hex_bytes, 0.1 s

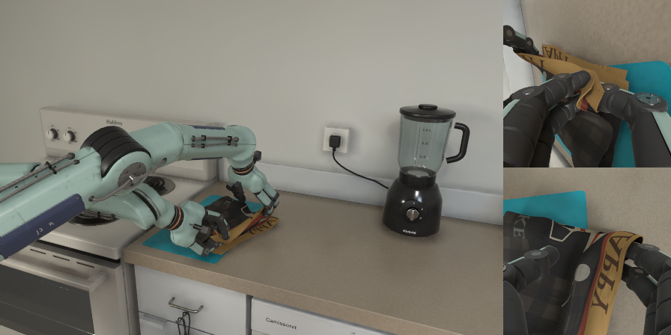R 15 490 1117, 19 82 54, 85 14 -50, 70, tips 0 -47 177, 15 48 178, -15 44 178. L -83 530 976, 54 59 60, -29 80 -52, 0, tips 0 10 176, 15 -5 177, -15 -6 178. Camera 569, 0 32 95, 100 -1 0

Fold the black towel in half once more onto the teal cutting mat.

7DF7E585379B7F57F7896800800800800800800800817808800800800800800800FFF800800800800800800800800800
